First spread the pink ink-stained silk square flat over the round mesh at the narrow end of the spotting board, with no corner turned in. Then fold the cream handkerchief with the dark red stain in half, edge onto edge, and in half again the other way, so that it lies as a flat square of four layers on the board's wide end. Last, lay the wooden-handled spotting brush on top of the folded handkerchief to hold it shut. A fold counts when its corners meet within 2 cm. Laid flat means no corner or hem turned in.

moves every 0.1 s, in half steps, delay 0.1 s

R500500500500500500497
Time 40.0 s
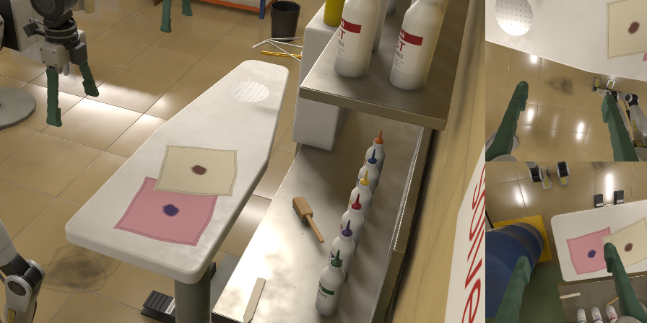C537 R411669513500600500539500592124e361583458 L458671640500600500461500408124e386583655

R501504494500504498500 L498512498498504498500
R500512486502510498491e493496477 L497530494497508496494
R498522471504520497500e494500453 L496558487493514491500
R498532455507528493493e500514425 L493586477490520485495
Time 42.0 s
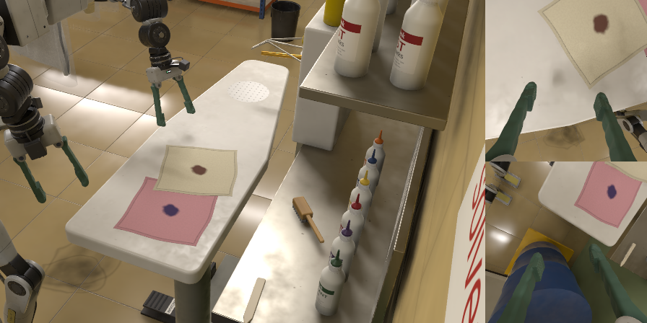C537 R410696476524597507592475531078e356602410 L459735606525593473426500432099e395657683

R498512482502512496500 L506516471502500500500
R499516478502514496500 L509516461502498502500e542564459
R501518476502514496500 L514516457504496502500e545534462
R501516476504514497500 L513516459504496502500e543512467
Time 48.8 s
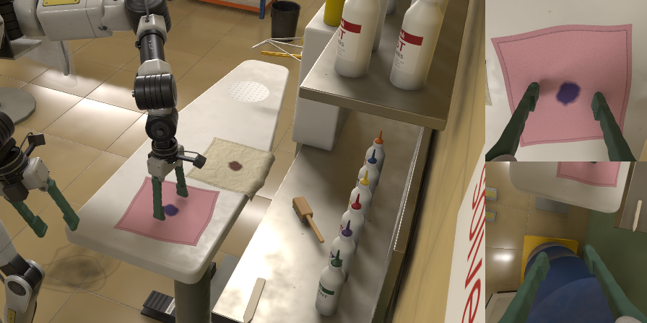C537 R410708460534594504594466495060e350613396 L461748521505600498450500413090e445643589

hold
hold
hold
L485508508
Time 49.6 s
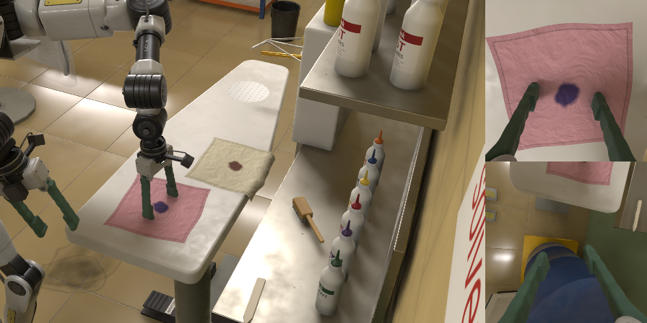C537 R410708460534594504594466495060e350613396 L452749525505600497448500415090e446644593

L415508546502512502500
L426508559502508502500
L444508573502506502500
L475508585e494498574
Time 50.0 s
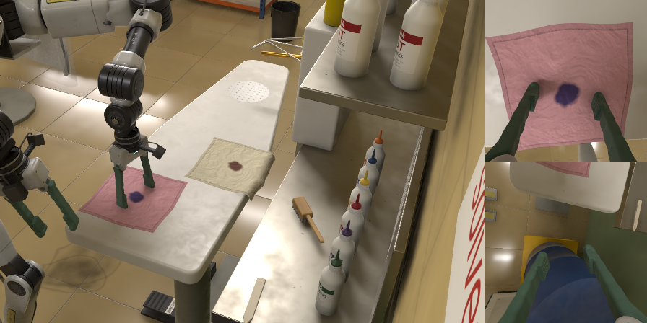C537 R410709460534594504594466495060e350613396 L436749535505600496442500419090e446643601

L502508593
L522508596
L532508593
L537508591500500500500
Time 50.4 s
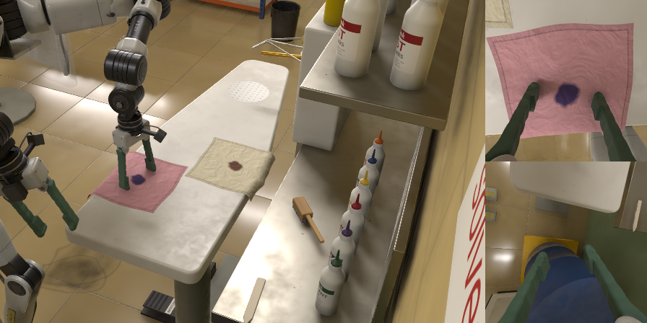C537 R410708460534594504594466495060e350613396 L437749554504600497441500419090e443643620

L537508591498500498500e465504598
L537508591497500494500e456504605
L537506591495500491500e448510606
L536506593493500491500e438514605
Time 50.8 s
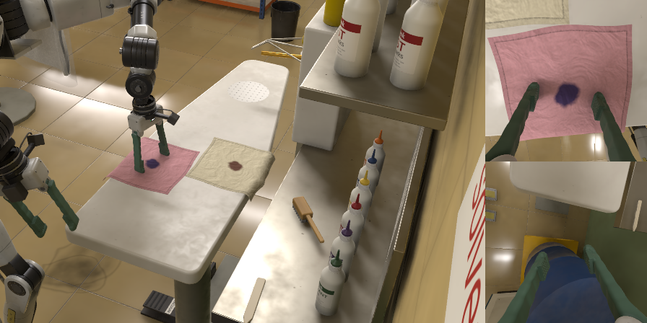C537 R410708460534594504594466495060e350613396 L445749573508600494441500419090e436644641

L537506591493500489500e430518606
L537506589491500489500e423518599
L535506591491500489500
L535506591490500487500
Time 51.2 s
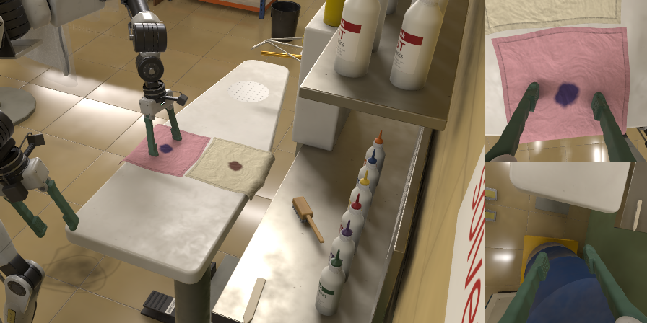C537 R410709460534594504594466495060e350613396 L453748592515598488441500419090e421647663

L537506591490500485500
L537506591490500485500
L537506591490500487500
L537506591490500487500
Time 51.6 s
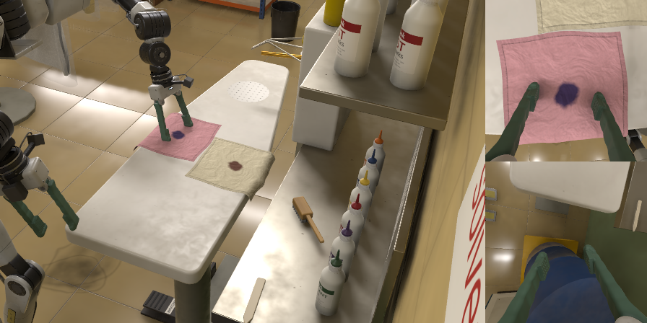C537 R410708460534594504594466495060e350613396 L460748611526595481441500419090e401652680

L537506589490500485500
L537506589488498484500
L539506592488498484500e430518523
L543506588490500485500e448518515
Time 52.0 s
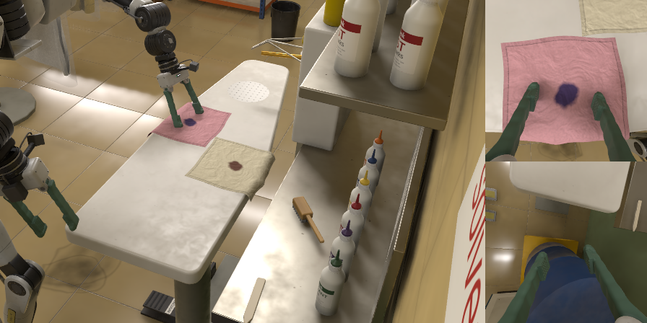C537 R410708460534594504594466495060e350613396 L469748630536589473441500419090e383656689

L548506583490500487500
L556508580490500487500
L561508574490500487500
L565508571492498487500
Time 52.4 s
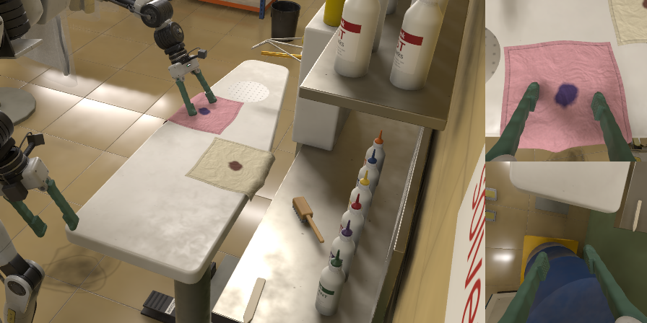C537 R410708460534594504594466495060e350613396 L480747647545582466441500420090e376658691

L570508568491498489500
L572508568491500491500
L572508566493500491500
L570508566495498493500
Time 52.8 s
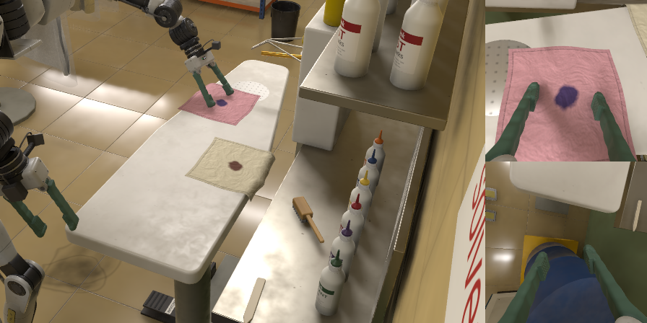C537 R410708460534594504594466495060e350613396 L495747661552576461440500420090e383657689

L568510563497498496500
L569510561
L567510561
L552510547500498500500
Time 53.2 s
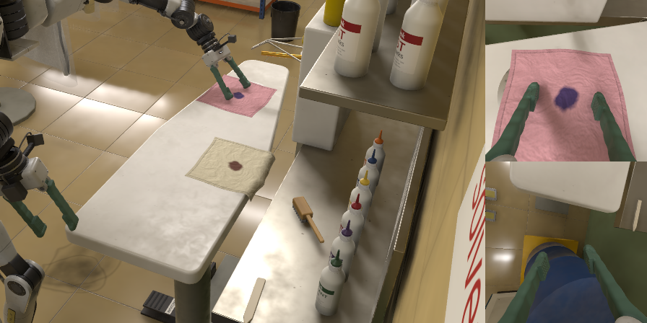C537 R410708460534594504594466495060e350613396 L510747674555573459441500420090e398656682

L533510528
L516510516
L505510509
hold
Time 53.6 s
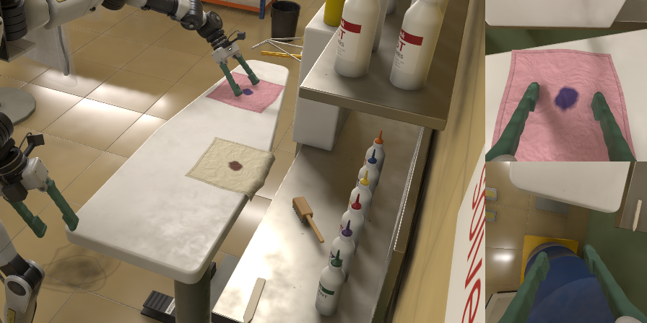C537 R410708460534594504594466495060e350613396 L516747679555573460441500419090e408659675

hold
L497496494
L491484479
L487476444502502502500
L483474415505506505500
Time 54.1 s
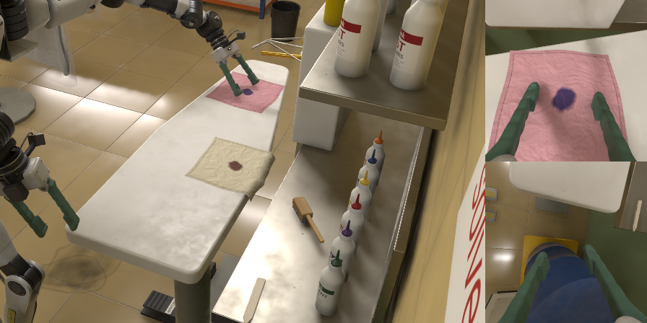C537 R410709460534594504594466495060e350613396 L516745677555573460441500419090e406657677

L485476399511510509500
L487484397515514512503
L489492396514516514500
L489496398514514514505
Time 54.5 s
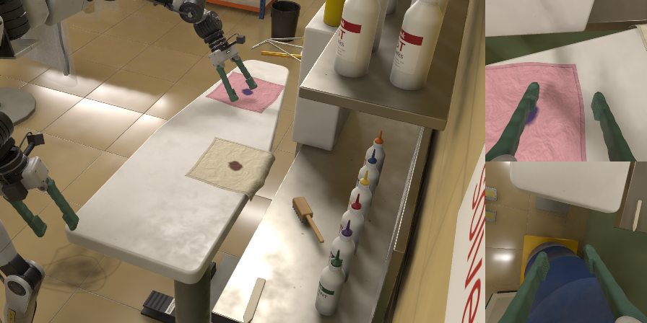C537 R410708460534594504594466495060e350613396 L512741657549579462436503423090e403653679

L489494398516514514500
L489494398516514514500
L491498396514514514500
L491500398514516516503
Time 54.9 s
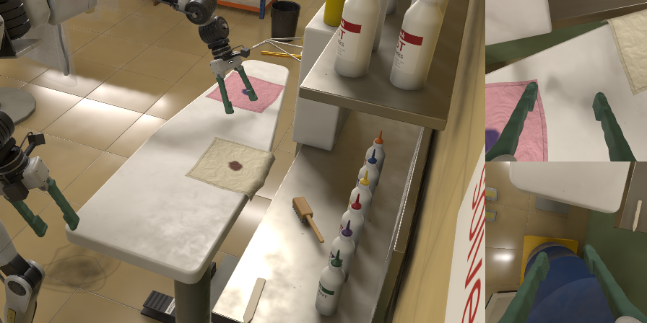C537 R410708460534594504594466495060e350613396 L510739634536587468428504431095e411649672

L491500398514514516500
L491502398516514514500
L491502398516514514500
L491502398514514514500e558476409
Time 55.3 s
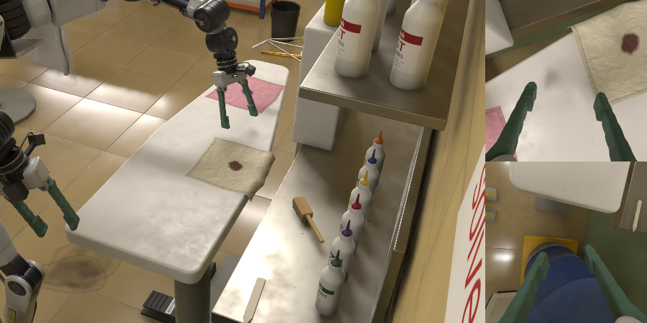C537 R410708460534594504594466495060e350613396 L508740611523594475420504440098e425645659

L491504398515514512500
L493506398517514512500
L493512398516514514500
L493516400515512512500
